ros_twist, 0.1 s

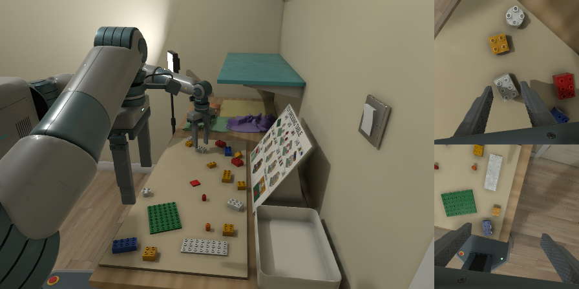R 497 -161 1069, 0 0 -100, 0 -100 0, 128. L 590 504 834, -3 4 -100, 74 67 0, 52. Base. Camera 658 -642 1384, 1 90 -44, 100 0 2

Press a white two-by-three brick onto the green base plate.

right_twist: {linear: {x: 0.000, y: 0.000, z: 0.000}, angular: {x: 0.00, y: 0.00, z: 0.00}}
right_gripper: {position: 0.128}
left_twist: {linear: {x: -0.002, y: -0.004, z: 0.001}, angular: {x: -0.04, y: -0.08, z: 0.66}}
left_gripper: {position: 0.052}
cmd_vel: {linear: {x: 0.000, y: 0.000}, angular: {z: 0.00}}
